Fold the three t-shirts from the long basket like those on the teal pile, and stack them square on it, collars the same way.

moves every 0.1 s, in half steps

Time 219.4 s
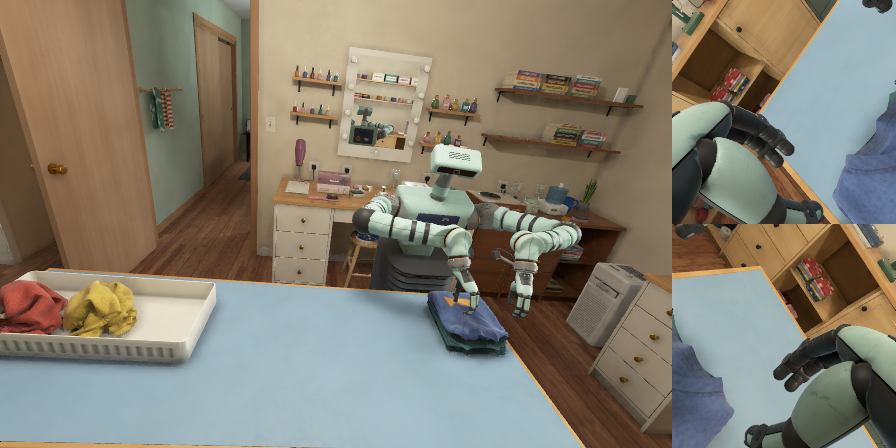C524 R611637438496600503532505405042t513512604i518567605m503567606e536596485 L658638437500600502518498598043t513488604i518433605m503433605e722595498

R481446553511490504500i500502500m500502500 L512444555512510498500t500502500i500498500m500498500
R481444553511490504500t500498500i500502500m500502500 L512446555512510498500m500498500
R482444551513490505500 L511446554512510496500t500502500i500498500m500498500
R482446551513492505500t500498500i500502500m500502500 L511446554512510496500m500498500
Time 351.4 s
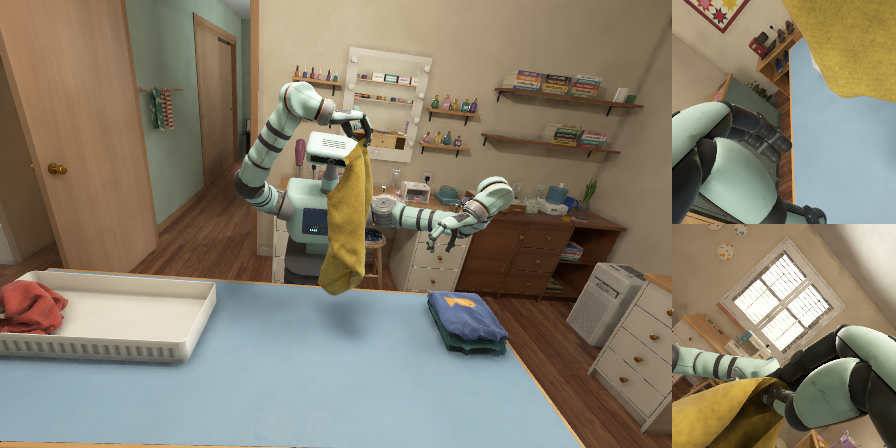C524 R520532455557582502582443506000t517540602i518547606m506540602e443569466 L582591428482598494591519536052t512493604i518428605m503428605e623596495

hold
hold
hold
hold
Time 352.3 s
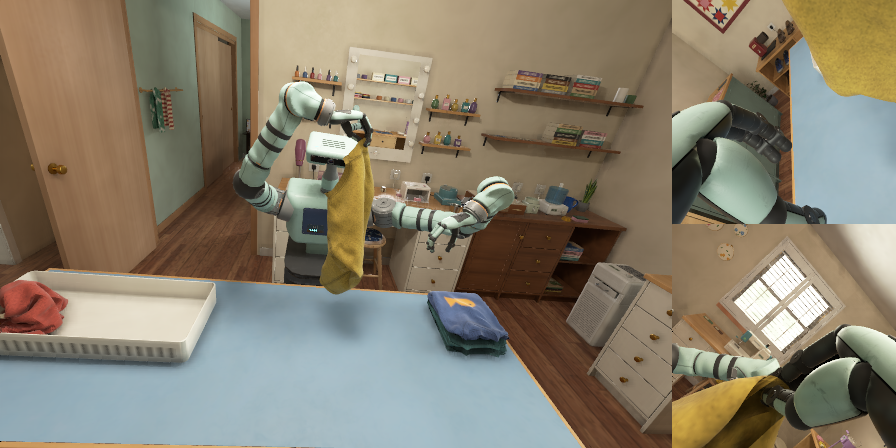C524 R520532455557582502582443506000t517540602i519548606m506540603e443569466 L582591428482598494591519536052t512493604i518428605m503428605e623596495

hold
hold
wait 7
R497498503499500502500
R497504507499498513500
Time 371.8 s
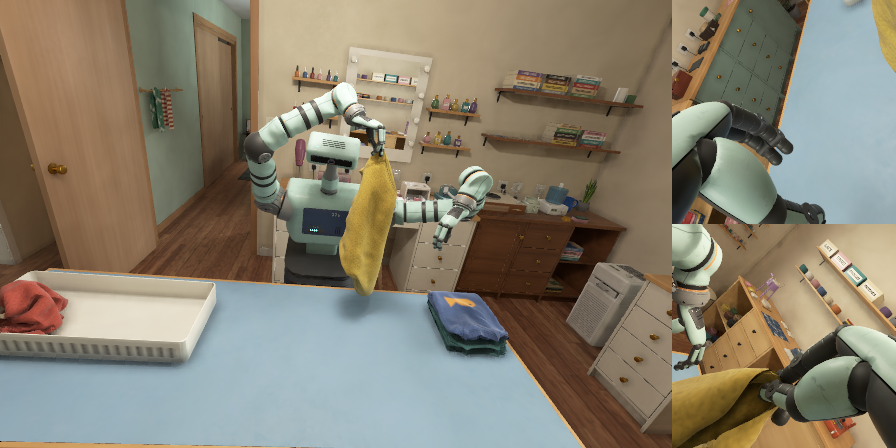C524 R533540472522593470564463433000t521542603i518548607m504531599e447545485 L592595447500600503567498574047t513490604i518431605m503431605e633589519

R509498515496528494500 L505500519504488495500
R512498513496526494500 L504500521504488495500t500495500i500503500m500502500
R510500513498526495500 L503500519504488495500t500499500i500501500m500501500
R503516508499526497500 L502500512
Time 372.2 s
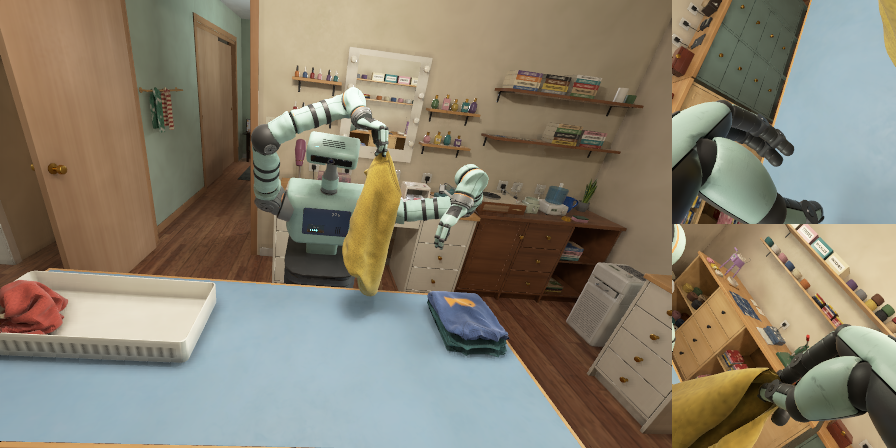C524 R536540474519591464547459422000t521542603i518548607m504531599e451540492 L594596451503600506560494580042t513488604i518433605m503432605e633586523

R497534501502524501500
R494540498504522501500e513502499
R494540498504522501500e518508492
R496542499504522501500
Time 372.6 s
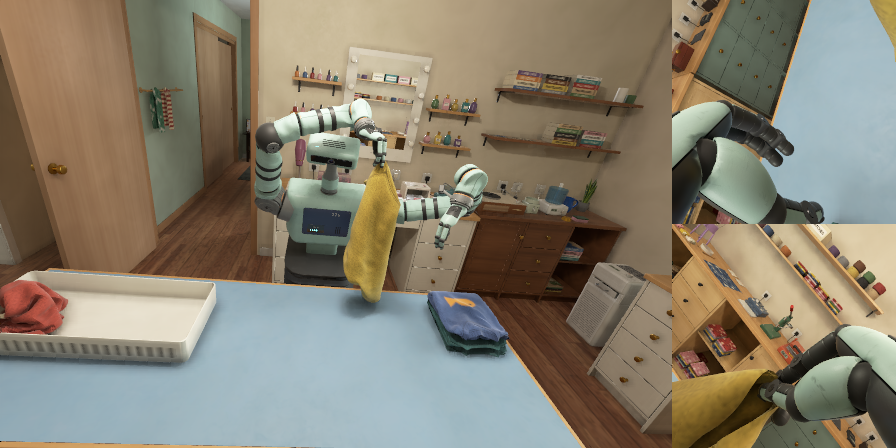C524 R536549473512592463532461414000t521542603i518548607m504531599e453540493 L594596451503600506559493580043t513488604i518433605m503432605e633586524

R494542498504522501500e516504498
R486538488504520501500e509512482
R477536476504518501500
R473536470504516500500
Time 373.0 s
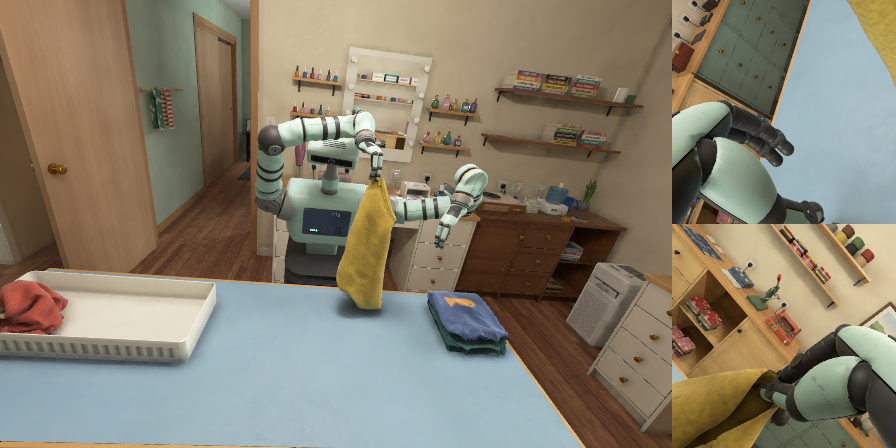C524 R534559470505593464518464409000t521542603i518548607m504531599e454541491 L595596451503600506559493580043t513489604i518433605m503432605e633586524

R474536468504516500500
R474534468502516501500
R475534471502516501500
R475534471504518501500
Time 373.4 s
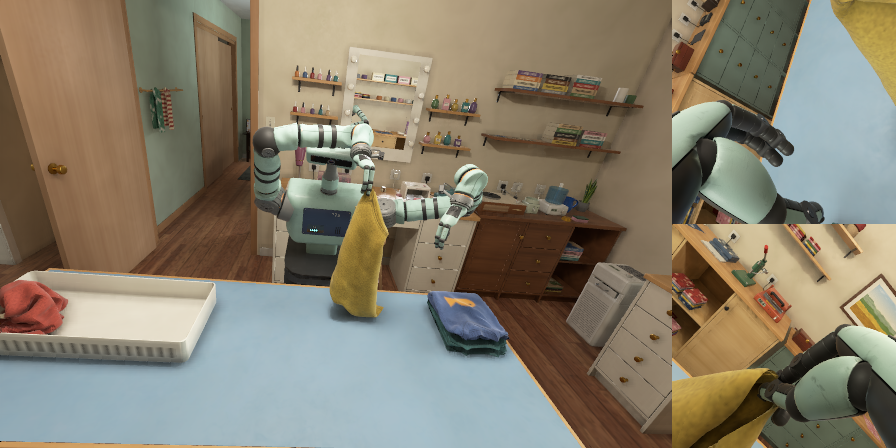C524 R529568462501594466507466406000t521542603i518548607m504531599e451542489 L594596451503600506559493580043t513489604i518433605m503432605e633586524

R476534469504518501500
R476534469503516499500
R475532471503516499500e497516480
R483516482
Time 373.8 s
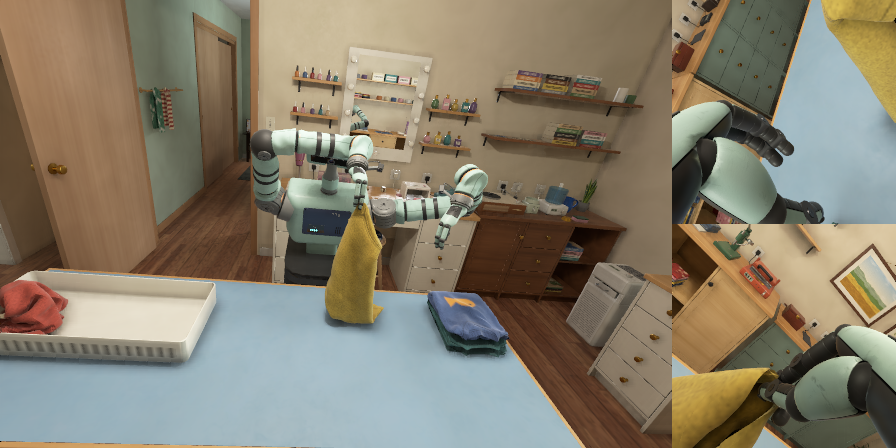C524 R524576455497595469495468405000t521542603i518548607m504531599e450544486 L594596451503600506559493580043t513489604i518433605m503432605e633586524

hold
hold
R498496506
hold
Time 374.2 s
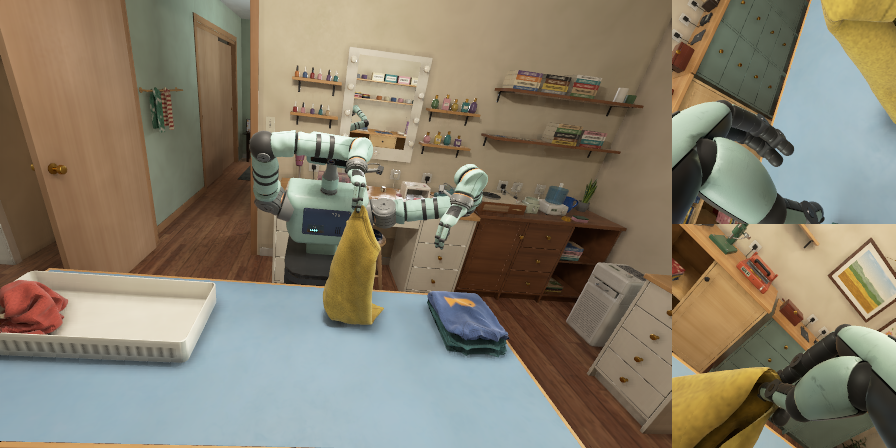C524 R524576454497595469494469405000t521542603i518548607m504531599e450545486 L594596451503600506559493580043t513489604i518433605m503432605e633586524

hold
hold
hold
L497496503
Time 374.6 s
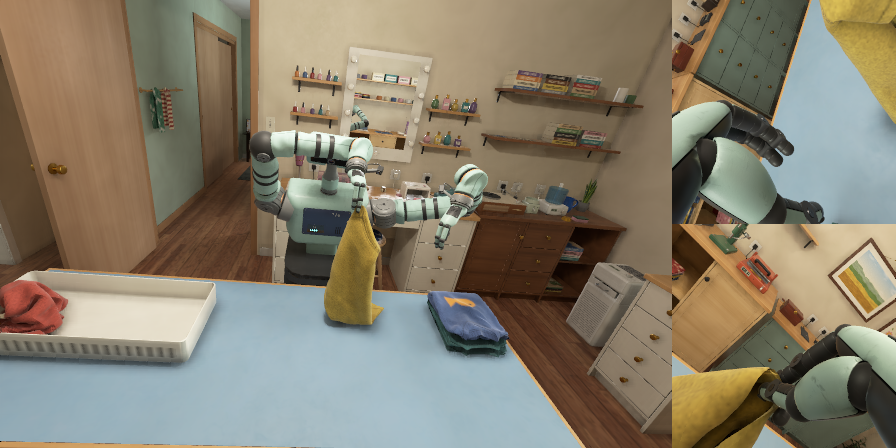C524 R524577454497595469494469405000t521542603i518548607m504531599e450545486 L594596451503600506559493580043t513489604i518433605m503432605e633586524

hold
hold
hold
hold
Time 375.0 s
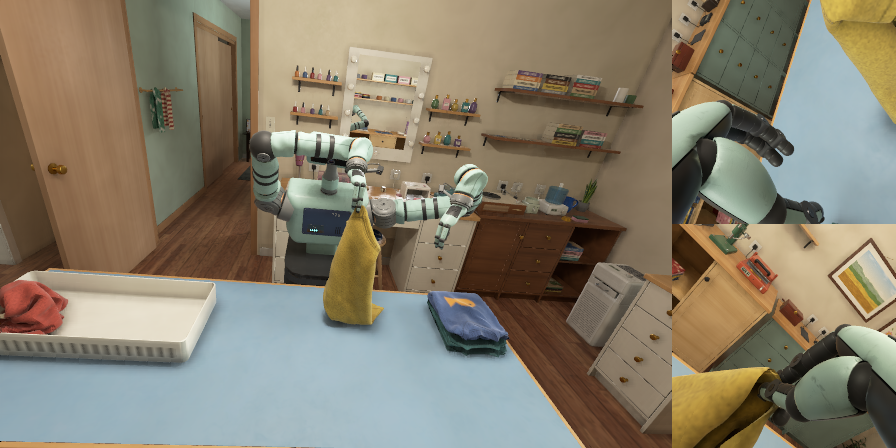C524 R524576454497595469494469405000t521542603i518548607m504531599e450545486 L594596451503600506559493580043t513489604i518433605m503432605e633586524

hold
R487514488500508500500
R476530473502516501500
R474536468504516500500
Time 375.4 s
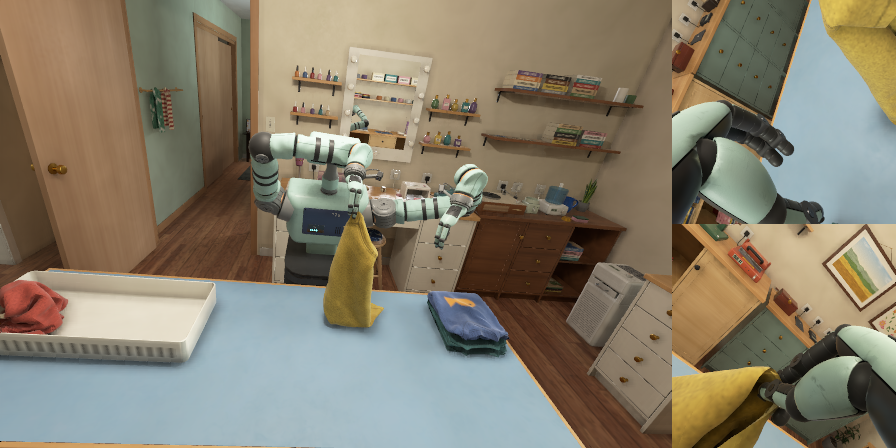C524 R521581450494595470487470406000t521542603i518548607m504531599e450546485 L594596451503600506559493580043t513489604i518433605m503432605e633586524

R475538466505514498500
R472538467505512498500
R473536470507512499500
R473536470507512499500 L497496503
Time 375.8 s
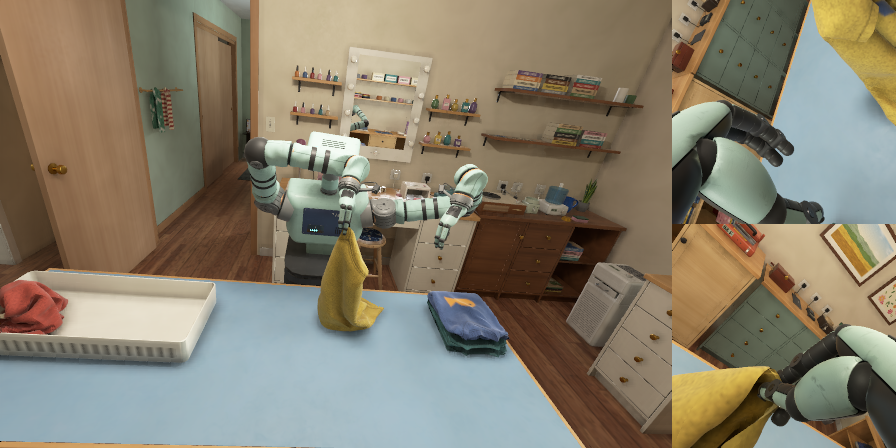C524 R516590442493597476478475406000t521542602i518548607m504531599e448549481 L594596451503600506559493580043t513489604i518433605m503432605e633586524

R474536468505514498500
R474534468505514498500
R474536468505512498500
R474536468505512498500
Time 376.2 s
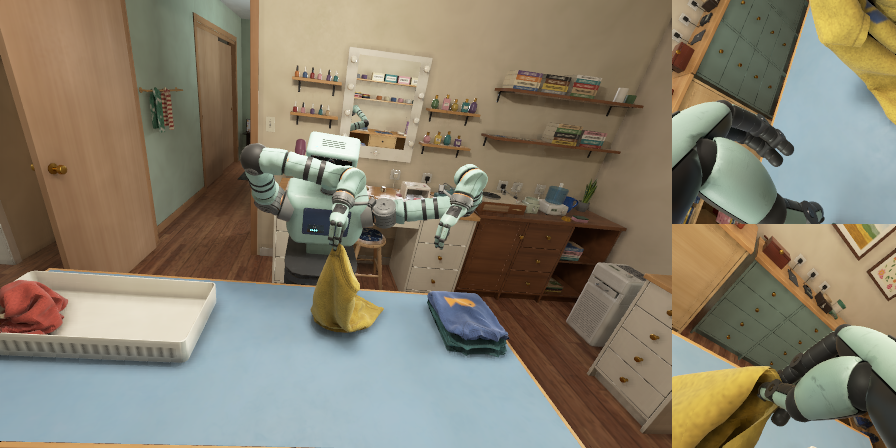C524 R511599435492598481468479408000t521542602i518548607m504531599e446553477 L594596451503600506559493580043t513489604i518433605m503432605e633586524

R472534467505514498500e493532474
R472534467505514498500
R472536467505512498500
R474536468505512498500
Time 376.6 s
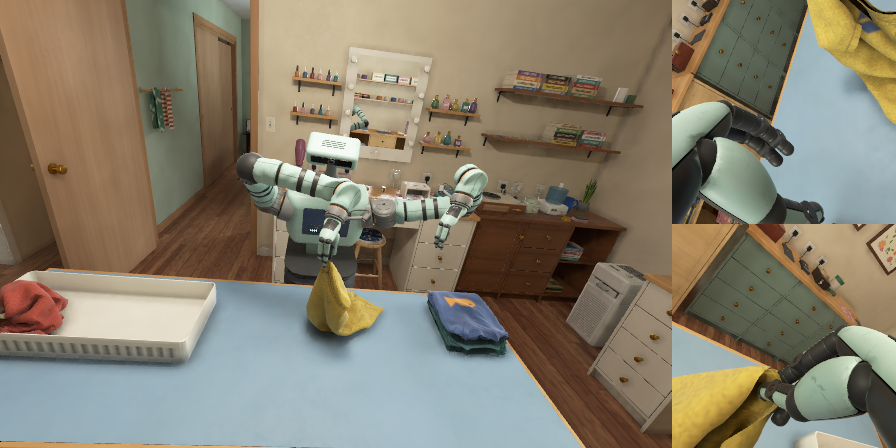C524 R505608427492599486458484411000t521542602i518548607m504531599e444559472 L594596451503600506559493580043t513489604i518433605m503432605e633586524

R474538468505512498500
R472540467503508499500
R472540467500506500500
R470540466
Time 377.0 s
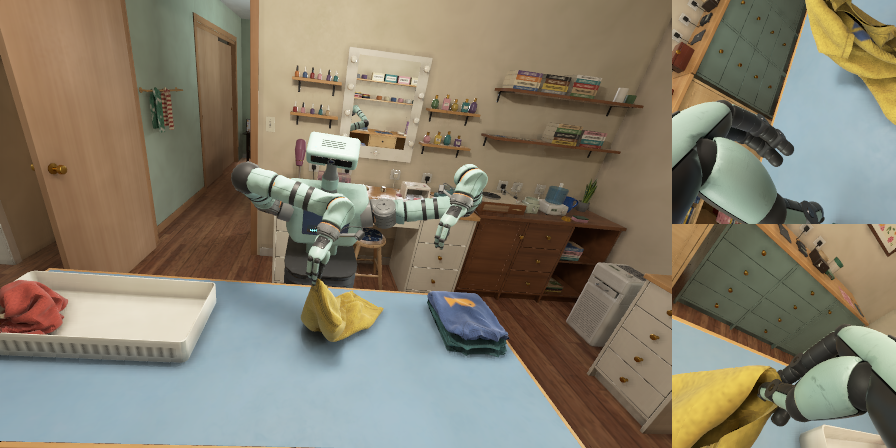C524 R500617419492599489453486413000t521542602i518548607m504531599e442566468 L594596451503600506559493580043t513489604i518433605m503432605e633586524

R470540466498504499500
R470540466498504499500
R473540465500504500500
R473540465
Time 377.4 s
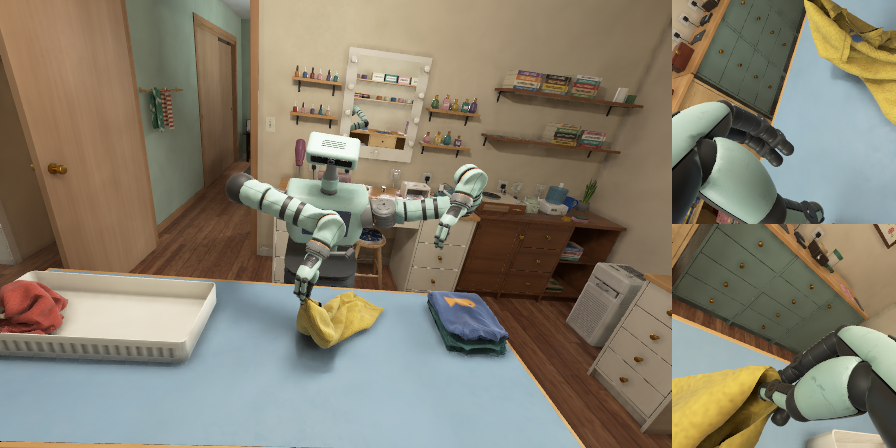C524 R494627410491599489450486414000t521542602i518548607m504531599e438573464 L594596451503600506559493580043t513489604i518433605m503432605e633586524

R472542467497504501500
R472542467
R472542467498504499500
R470540466498504499500
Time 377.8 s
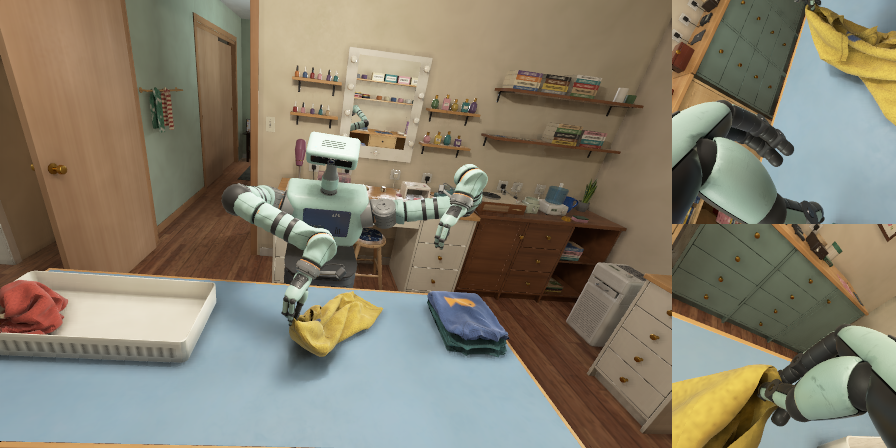C524 R488637402491599488448485416000t521542602i518548607m504531599e436581461 L594596451503600506559493580043t513489604i518433605m503432605e633586524

R472540467
R472540467497504501500
R472540467
R473540465498504499500
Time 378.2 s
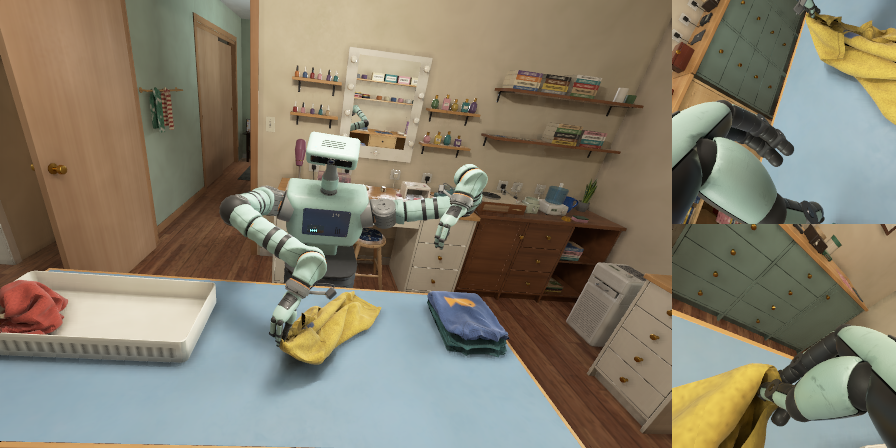C524 R482647394490599488446484417000t522542602i518548607m504531599e435588459 L594596451503600506559493580043t513489604i518433605m503432605e633586524

R471540465498504499500
R470540466
R472540467497504501500
R472540467
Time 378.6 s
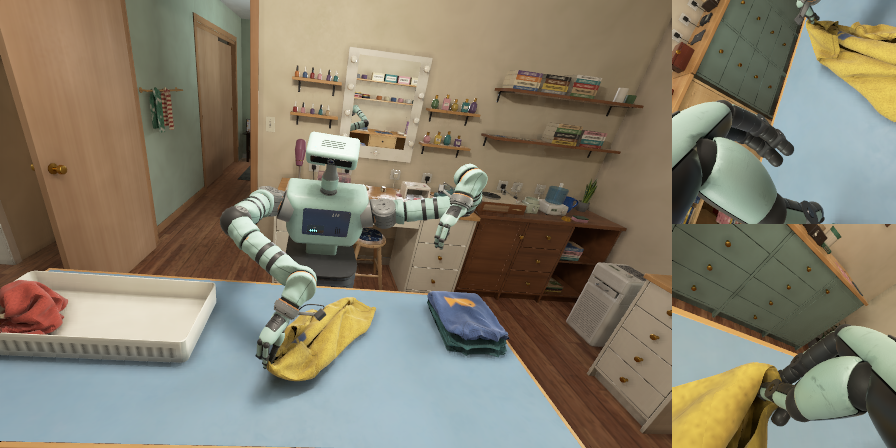C524 R476657386489599488444484419000t521542602i518548607m504531599e436596457 L594596451503600506559493580043t513489604i518433605m503432605e633586524

R473538470498504499500
R483522482498502499500
R493504497
hold
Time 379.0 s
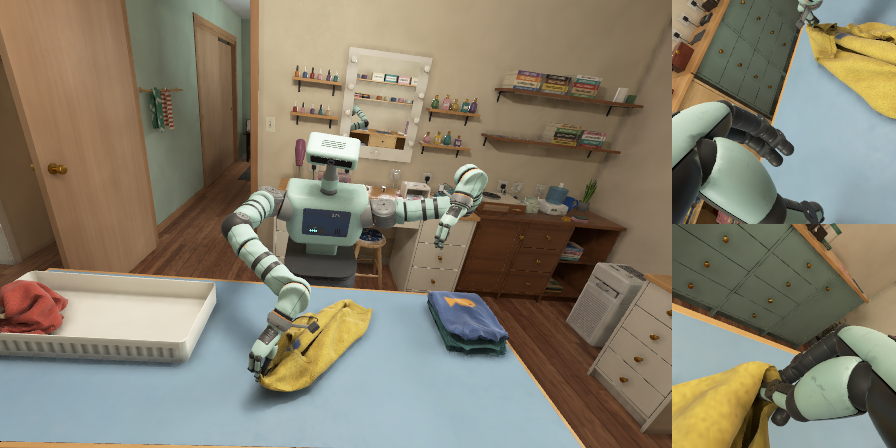C524 R473662382489599487443483420000t521542602i518548607m504531599e437601457 L594596451503600506559493580043t513489604i518433605m503432605e633586524

hold
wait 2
R499496502
R501496503
hold
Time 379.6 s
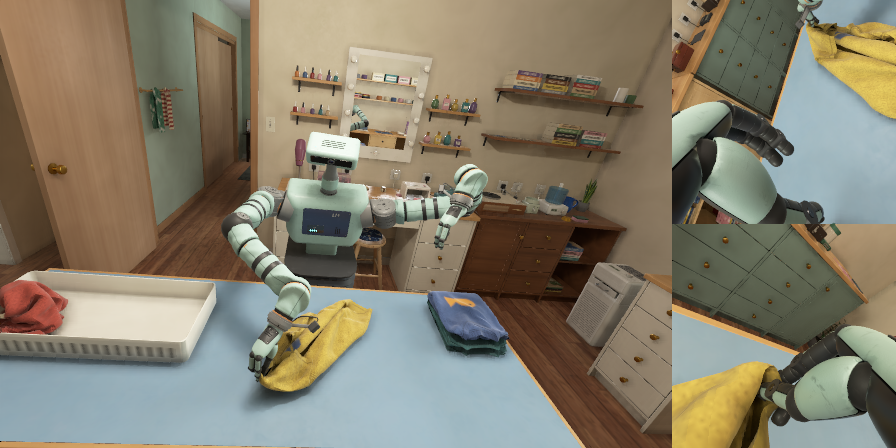C524 R474661382489599487443483420000t521542602i518548607m504531599e437601457 L594596451503600506559493580043t513489604i518433605m503432605e633586524

hold
hold
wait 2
R495512502
R493524501t499531477i497469483
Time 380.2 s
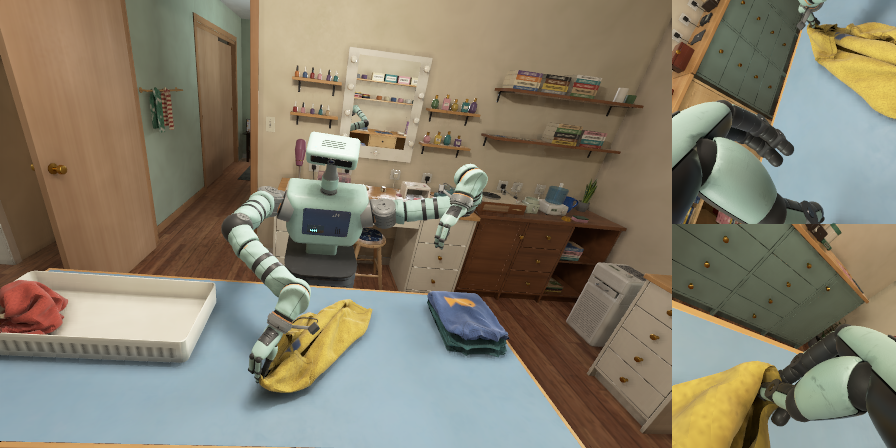C524 R473664382489599487443483420000t522542602i518548607m504531599e437602457 L594596451503600506559493580043t513489604i518433605m503432605e633586524

R496516500t498522486i498475488m500504502
Rt494502497i500492496m499514505
Rt491486502i500503498m499516505
R499496504t490484502i500504498m499518505
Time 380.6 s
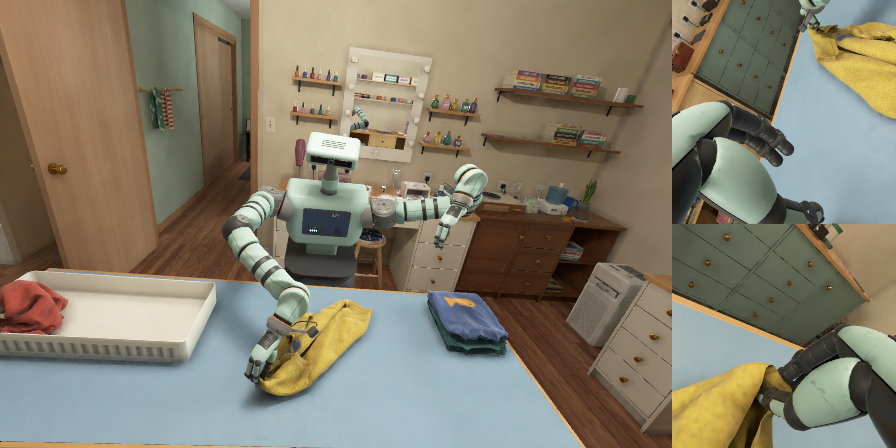C524 R473665382489599487443483420000t517535603i518549606m503544603e437603456 L594596451503600506559493580043t513489604i518433605m503432605e633586524

Rt490484502i500504499m500513503
Rt496492501m500506502
Rt500498500i500501500m500501500
Rt501499500i500503500m500502500
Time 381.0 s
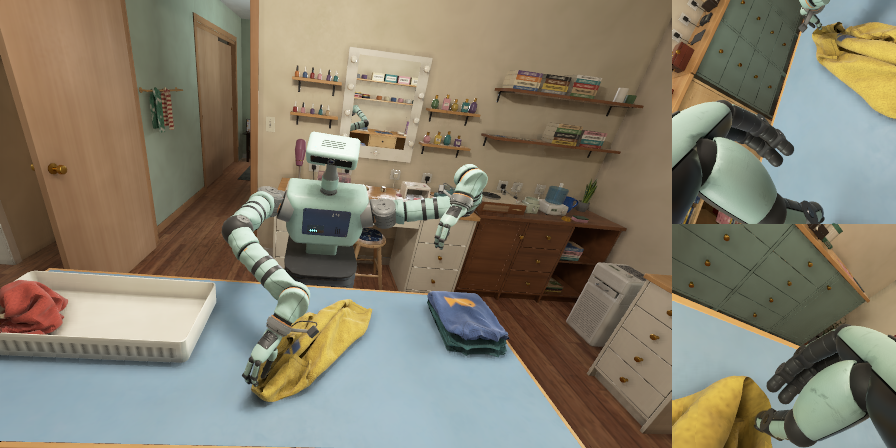C524 R473665382489599487443483420016t512525605i518553605m503553605e437603456 L594596451503600506559493580043t513489604i518433605m503432605e633586524

Rt501495500i500506500m500506500
Rm500506500
hold
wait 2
Rt500498500i500502500m500502500
